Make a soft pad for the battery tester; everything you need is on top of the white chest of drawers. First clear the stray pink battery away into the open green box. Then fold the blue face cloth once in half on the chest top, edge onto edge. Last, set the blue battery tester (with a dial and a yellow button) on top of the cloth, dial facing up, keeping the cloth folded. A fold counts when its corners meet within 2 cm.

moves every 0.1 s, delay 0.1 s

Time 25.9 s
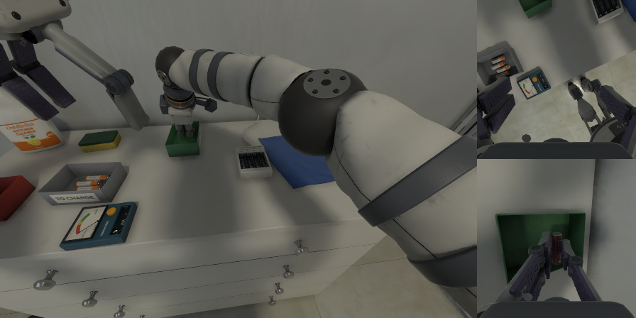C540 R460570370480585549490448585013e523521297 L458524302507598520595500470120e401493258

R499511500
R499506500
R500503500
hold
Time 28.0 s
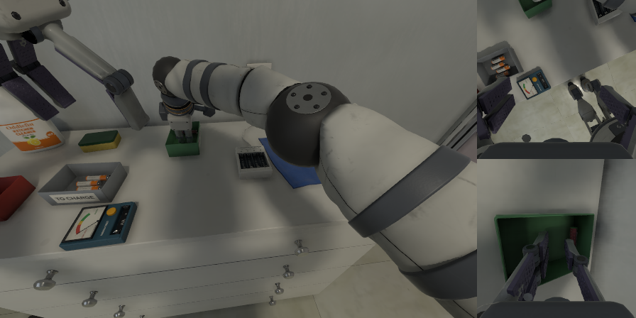C540 R459571370482585550489448585024e520523296 L458524302507598520595500470120e401493258

R516465496498502500500
R527471494496504500500
R539480492494506500500
R550488489493508500500 L501501500500501501460
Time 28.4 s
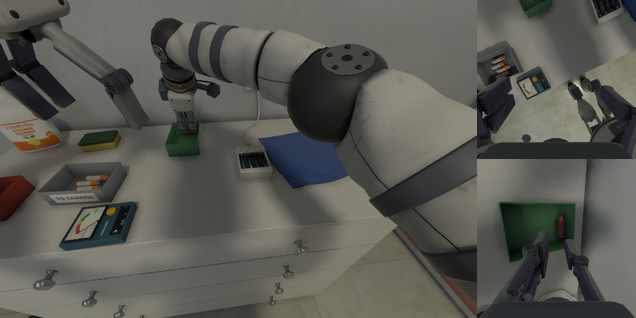C540 R465558368483586548491450586029e527515297 L458524302507598520595500470120e401493258

R556493488491509500500 L507503502500501501460
R558495487490509500500e552486504 L514506504501502500460
R559498487490509499500e549492502 L527511508502503500500
R559499487490509499500e547495500 L538516511503505500500
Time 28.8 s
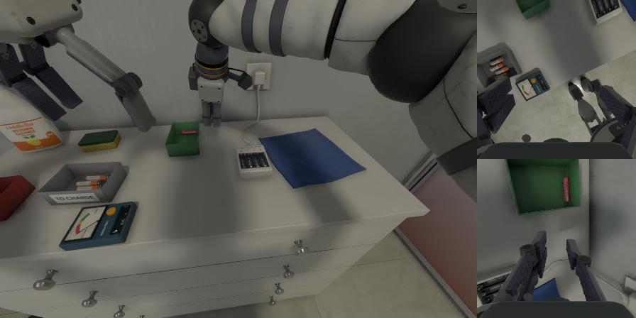C540 R486554364488590542502458591030e548506301 L460525303506598520595500468119e402492259

R559500488490510499500e545496496 L546519513504506501460
R558500488490510500500e541496495 L548520514505506500460
R558502487490509499500e541500493 L550522515505506500460
R559501487490509499500e540501491 L550521515504506500460
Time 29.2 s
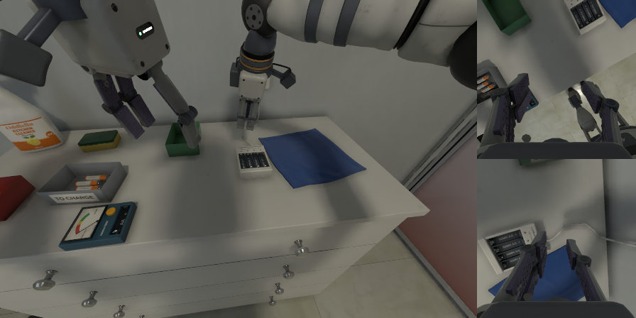C540 R509554359493595532514469594030e567504300 L477532308506597524592503461080e413491268

R560502487490510499500e538503490 L551522515504506500463
R559501487490510499500 L551521515505506500500
R558502487490510499500 L551522514505507500500
R558503487490509499500 L550521514505507500500
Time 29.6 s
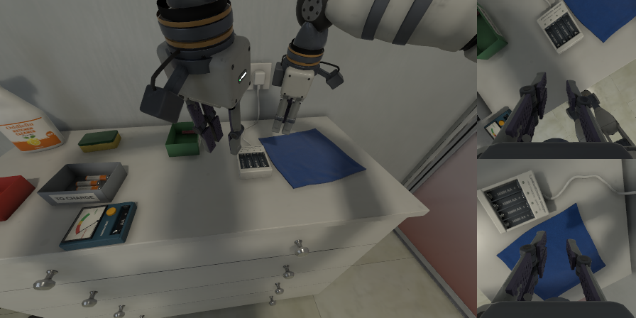C540 R532554354497598521526481595030e583505295 L497541314507596528589507454030e429491276

R559504487490509499500 L551522515505506499500
R558506487490509499500e528511487 L550521515505506499500
R557507488491509499500 L549522515505506500500
R555510488492509499500 L548522514505506500500
